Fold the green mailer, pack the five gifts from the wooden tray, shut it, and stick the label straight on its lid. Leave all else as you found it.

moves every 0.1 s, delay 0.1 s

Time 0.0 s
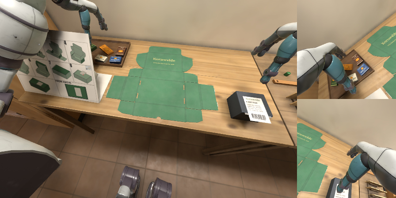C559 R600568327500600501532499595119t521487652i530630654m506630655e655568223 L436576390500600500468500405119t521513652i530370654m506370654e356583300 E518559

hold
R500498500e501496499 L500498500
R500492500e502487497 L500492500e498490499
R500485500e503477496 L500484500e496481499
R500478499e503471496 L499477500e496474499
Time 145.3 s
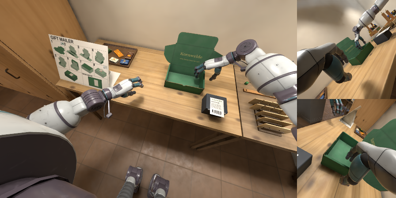C559 R596642379497600501405497530075t521510653i530605654m506606654e635586265 L479636347548571551437569463044t521474653i530410655m506410655e347607240 E518559

R495473492500505500500 L464512475504488491500
R491475484499510500500 L458515471504487490500
R486481473499518500500 L452518466505486489500
R480488463499526500500e528495451 L448519463506484487500
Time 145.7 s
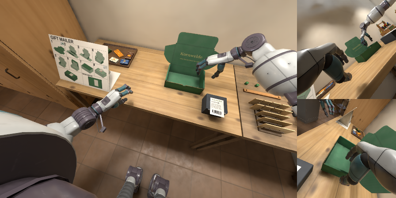C559 R593632374498600501410498543075t521510653i530605654m506606654e642584257 L463641337548561563454579458044t521474653i530410655m506410655e352606208 E518559

R475495454499531500500 L450519465505484488500
R473497451499532500500 L458516471504487490500
R473498452499532500500 L473510482503491494500
R473499455499531500500 L488506493
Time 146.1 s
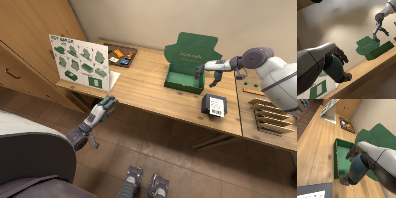C559 R583630356500600500437500578075t521510653i530605654m506606654e651581236 L445646326544551574473586457044t521474653i530410655m506410655e359601185 E518559

R476498460499528500500
R480498467500524501500
R487499477500517501500 L500500500500500499500
R494500489 L500500500
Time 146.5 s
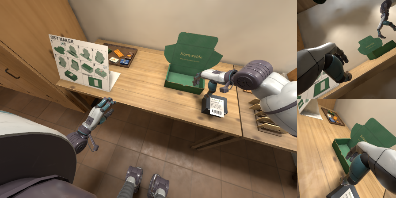C559 R575629341500600501467499594075t521510653i530605654m506606654e653582226 L445647325544550575475587457044t521474653i530410655m506410655e360602184 E518559

L500500500500500500500
hold
R500501500
hold
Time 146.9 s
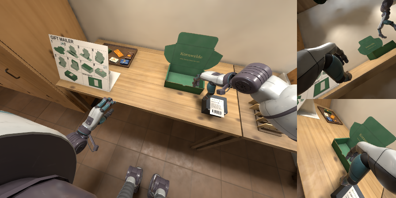C559 R574629341500600500468500595075t521510653i530605654m506606654e653583225 L444647325544550575475587457044t521474653i530410655m506410655e360602184 E518559

hold
R500500499
R499500498 L500500499
hold
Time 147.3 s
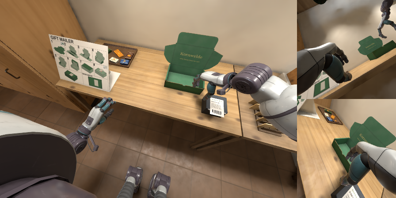C559 R574629340500600500468500595075t521510653i530605654m506606654e653582225 L445647325544550575475587457044t521474653i530410655m506410655e360602184 E518559

hold
hold
hold
B501503503
B504508507
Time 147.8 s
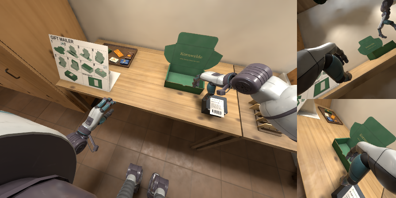C559 R574629340500600500468500595075t521510653i530605654m506606654e653582225 L444647325544550575475587457044t521474653i530410655m506410655e359602184 E518559

B507515512
L499501502 B510520516
B511525521
R499500501 B513528525
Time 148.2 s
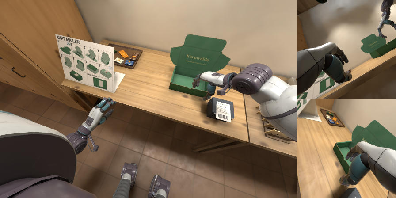C559 R574629340500600500468500595075t521510653i530605654m506606654e653582225 L445647325544550575475587457044t521474653i530410655m506410655e360602184 E518559

B515532528
B517535530
B517538532
B518539533
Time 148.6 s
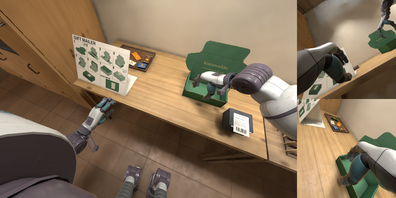C559 R574629340500600500468500595075t521510653i530605654m506606654e653582225 L445647325544550575475587457044t521474653i530410655m506410655e359602184 E518559

B518540534
B518540534
B518539533
B517537532
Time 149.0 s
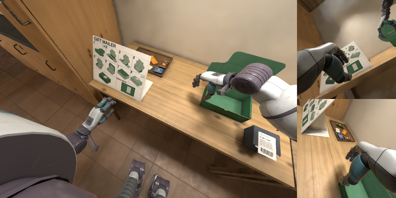C559 R574629340500600500468500595075t521510653i530605654m506606654e653582225 L445647325544550575475587457044t521474653i530410655m506410655e360602184 E518559

B516535530
B514532527
B513527524
B511523520
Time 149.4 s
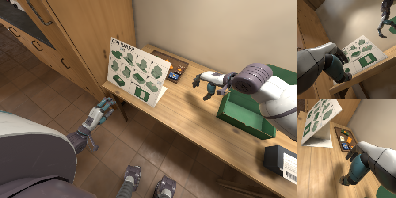C559 R574629340500600500468500595075t521510653i530605654m506606654e654582225 L445647325544550575475587457044t521474653i530410655m506410655e360602183 E518559

R501500499500500500500 B509518516
B507513511
B504508507
hold
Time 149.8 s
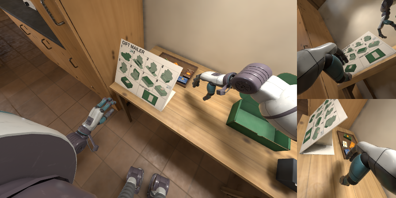C559 R574629340500600500468500595075t521510653i530605654m506606654e654582225 L445647325544550575475587457044t521474653i530410655m506410655e360602183 E518559

hold
hold
hold
hold
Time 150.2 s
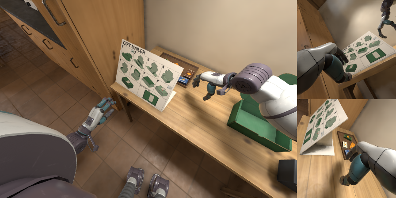C559 R574629340500600500468500595075t521510653i530605654m506606654e653582226 L445647325544550575475587457044t521474653i530410655m506410655e359602184 E518559

hold
hold
hold
hold
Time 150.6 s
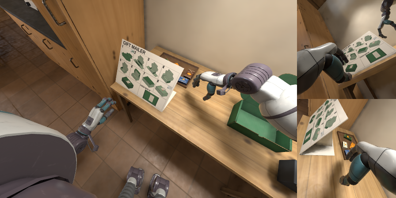C559 R574629340500600500468500595075t521510653i530605654m506606654e653582225 L445647325544550575475587457044t521474653i530410655m506410655e360602184 E518559

E487498
E461493
E426486
E393479
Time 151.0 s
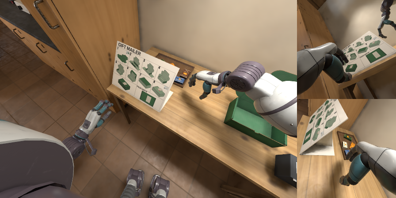C558 R561630348500600500457500590075t521510653i530605654m506606654e653583243 L434647318535550579480587454044t521474653i530410655m506410655e367602167 E511558

E370475
E361473
E368475
E389479
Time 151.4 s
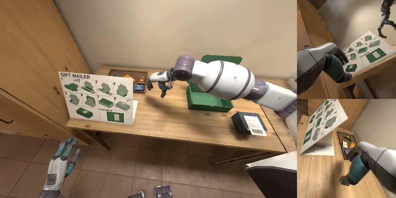C552 R494631362500600500417500555075t521510653i530605654m506606654e627585320 L400649271489550586506587450044t521474653i530410655m506410655e420604108 E480552

E424486
hold
hold
hold
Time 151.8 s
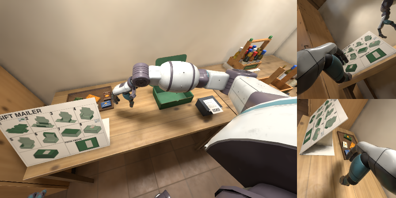C549 R461632356500600500405500532075t521510653i530605654m506606654e600585349 L394650244467550580519587454044t521474653i530410655m506410655e454605091 E465549

hold
hold
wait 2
Re500495502
Re501486506
